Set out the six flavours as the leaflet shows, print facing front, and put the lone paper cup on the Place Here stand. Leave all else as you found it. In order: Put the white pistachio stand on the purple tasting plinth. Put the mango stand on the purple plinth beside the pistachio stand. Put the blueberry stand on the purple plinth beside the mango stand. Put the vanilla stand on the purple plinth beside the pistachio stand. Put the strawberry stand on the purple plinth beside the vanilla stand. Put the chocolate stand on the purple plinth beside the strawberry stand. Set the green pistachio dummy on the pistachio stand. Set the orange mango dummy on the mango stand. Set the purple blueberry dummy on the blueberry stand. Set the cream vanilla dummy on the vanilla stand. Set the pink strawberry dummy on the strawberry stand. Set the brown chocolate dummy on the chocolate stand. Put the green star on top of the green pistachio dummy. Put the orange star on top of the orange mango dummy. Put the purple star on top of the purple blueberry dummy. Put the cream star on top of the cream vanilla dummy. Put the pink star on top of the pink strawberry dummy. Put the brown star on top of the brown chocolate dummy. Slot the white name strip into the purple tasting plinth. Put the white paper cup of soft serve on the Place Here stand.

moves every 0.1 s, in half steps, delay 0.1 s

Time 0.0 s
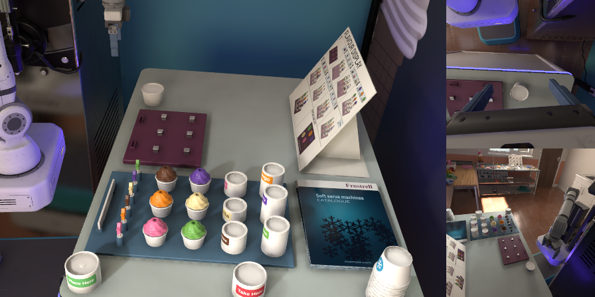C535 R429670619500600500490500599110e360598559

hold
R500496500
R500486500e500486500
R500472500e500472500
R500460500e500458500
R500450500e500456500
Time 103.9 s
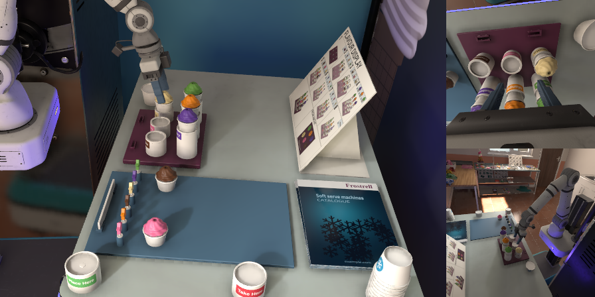C535 R470682565526597500503499600073e386563560

R506500385
R506502385
R507502383
R507504383
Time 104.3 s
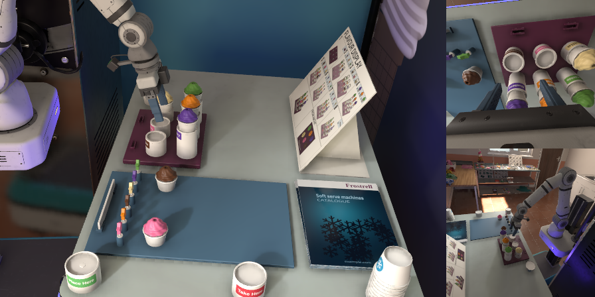C535 R471682542526597500503499600075e388564554

R508506384
R506508385
R506510385
R506510385
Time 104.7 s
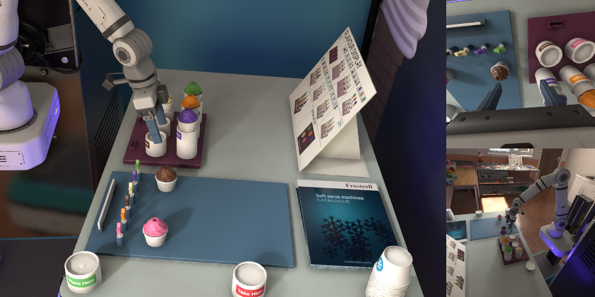C535 R472683518526597500503499600075e393567545

R506512385
R506512385
R506514385
R507514387
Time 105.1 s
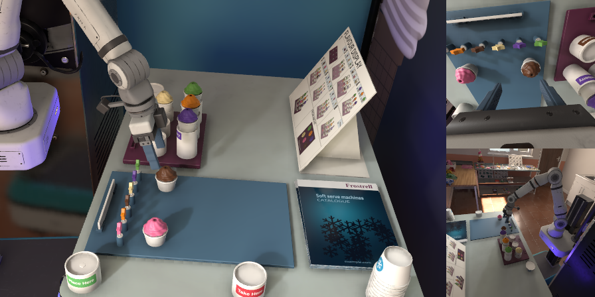C535 R473686495526597500503499600075e399571534

R507518387
R506520390
R505522400
R504522416
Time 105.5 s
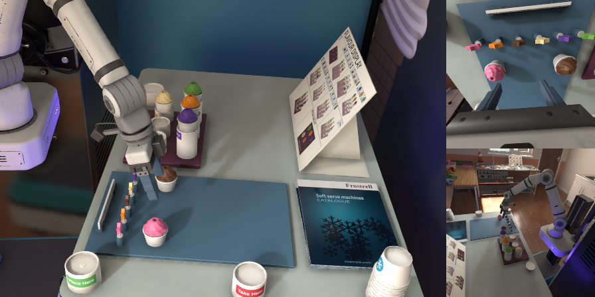C535 R475690473526597500503499600075e404579521

R503520439
R502518462
R501514481
hold
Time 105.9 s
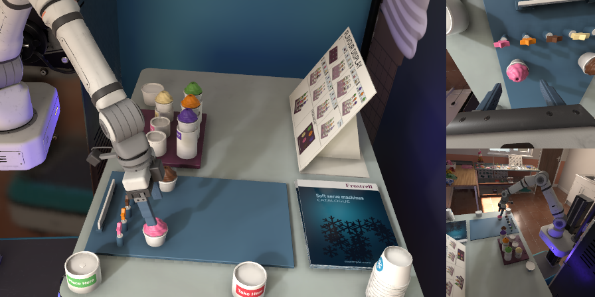C535 R475694462526597500503500600075e406583515

hold
hold
hold
hold
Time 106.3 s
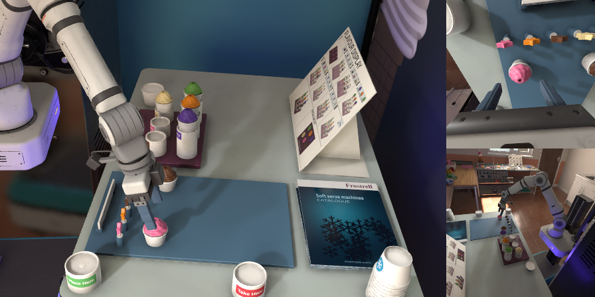C535 R475694461526597499503500600075e407583515

R500508500
R500518500
R502534499
R503546501
R501550502
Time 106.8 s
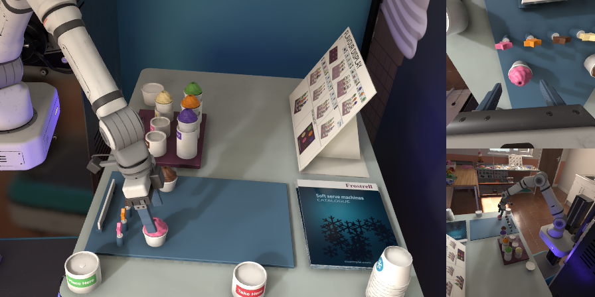C535 R475699461526597499504500600075e409586513

R500544500
R500532500
R500522500
hold
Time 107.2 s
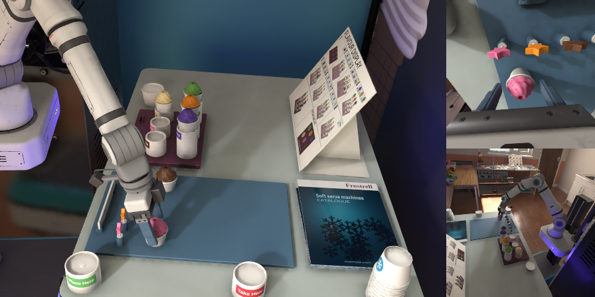C535 R476707461526597499504500600075e411589510

hold
R499500498
R500500500500500500473
R500500500
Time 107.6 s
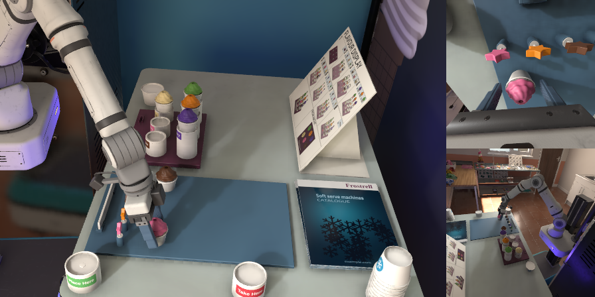C535 R476708461526597499503500600071e411589510

hold
hold
hold
hold
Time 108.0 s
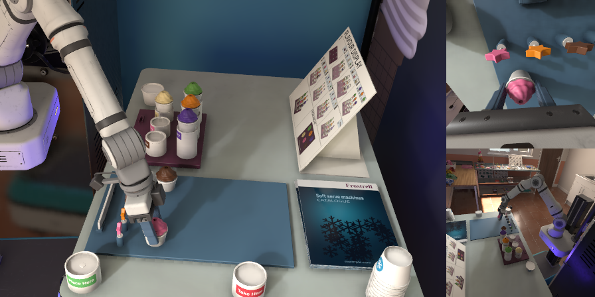C535 R476708461526597499503500600053e411589510

hold
R500500500500500500495
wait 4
R500490500
R500478504
R498462522
R496454543
R492450570
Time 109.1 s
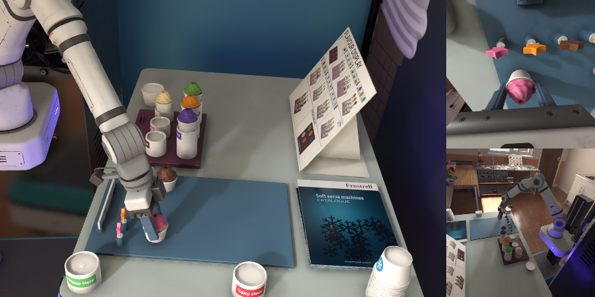C535 R475703464526597499503500600053e409585514

R493452592
R492458607
R492464611
R490472612
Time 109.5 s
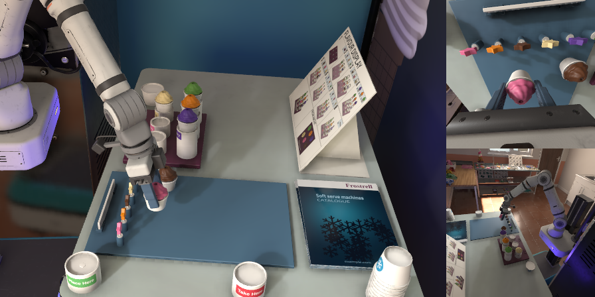C535 R474694483526597499504500600053e403575528

R490476612
R491478614
R491480614
R491482614
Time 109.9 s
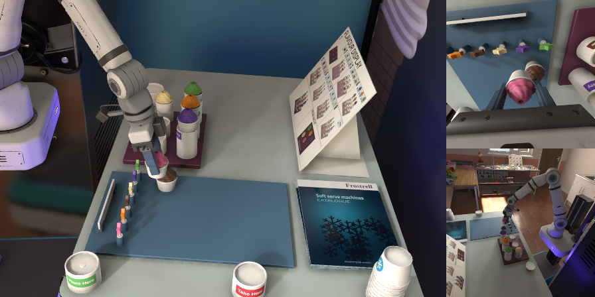C535 R472689505526597499504500600053e397569541

R491486614
R492488616
R490492617
R490494617
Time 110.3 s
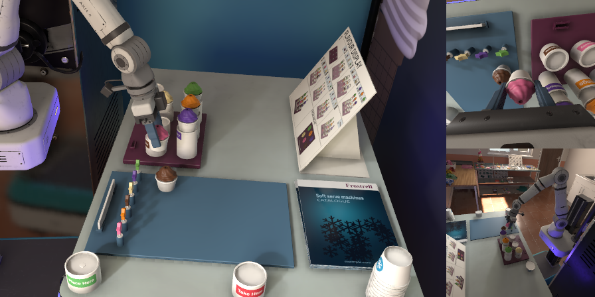C535 R471687529526597499504500600053e391565551

R491498614
R491502614
R492508611
R492518595
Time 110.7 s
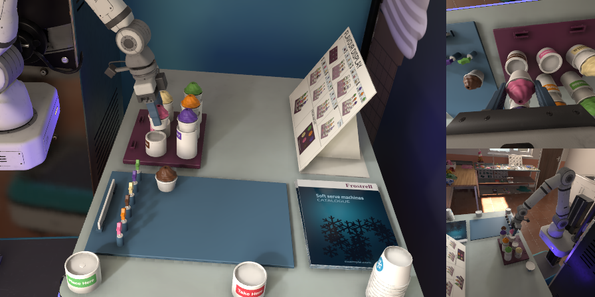C535 R469687554526597499504500600053e388564558

R495524575
R497526545
R498522522
R498514505
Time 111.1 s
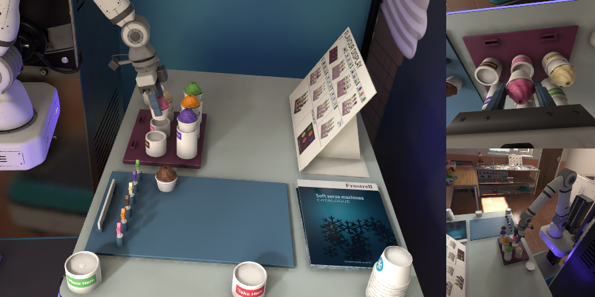C535 R468691565526597499504500600053e392565562

R501506502
hold
hold
hold
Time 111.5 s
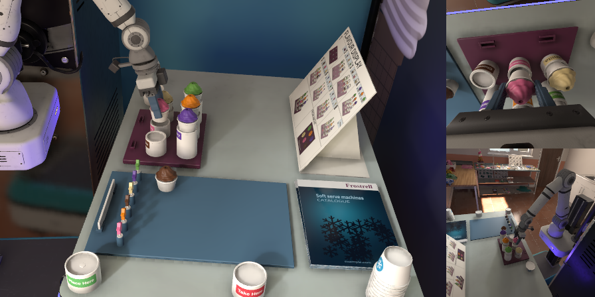C535 R468693565526597499504500600053e392565562

R500500500
R502504499
R502508499
R501510497
R499510498
R500510500
